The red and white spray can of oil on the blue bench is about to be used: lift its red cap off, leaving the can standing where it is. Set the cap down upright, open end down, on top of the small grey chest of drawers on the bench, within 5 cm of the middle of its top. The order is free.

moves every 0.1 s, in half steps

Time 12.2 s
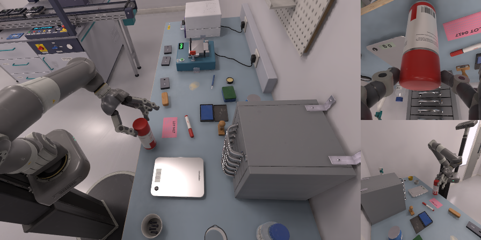C554 R444649353554579471547500588059t500457676i530602674m500539678r470596676e403561280

R498504499m500466489r500501500
R498504499t500524494i500504497m500465489r500499501
R500504500
R499506502
R499506502
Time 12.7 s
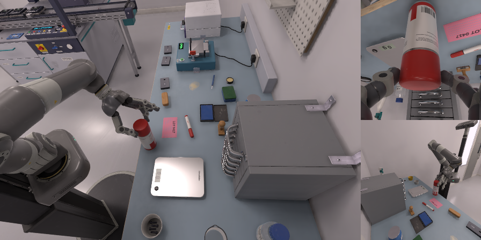C554 R444651353554579471547500588058t500457675i530603674m500539678r470595676e404561281

R500506500
R500504500
R500502500
R500504500
hold
R500502500
hold
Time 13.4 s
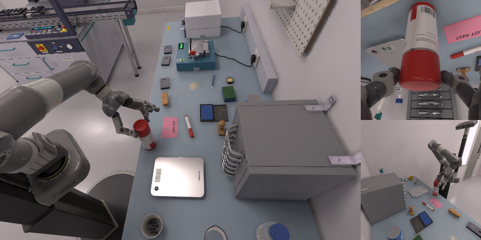C554 R444652353554579471547500588058t500457675i530602674m500539678r470595676e404561281

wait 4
R500504500503500499500
R499504497504500498500
R499504497504500498500
R499502497506500499500
R499502497506500499500
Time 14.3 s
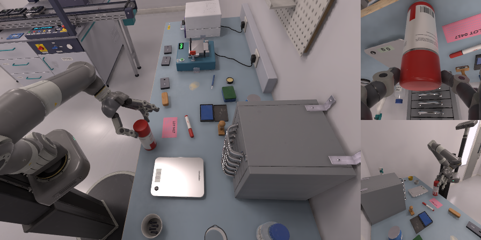C554 R444652352555579473547497588058t500458675i530602674m500539678r470595676e404562279

R499502497507502497500
R500502500507502497500
R500502500507500497500
R501502498507500497500
R500500500507500497500
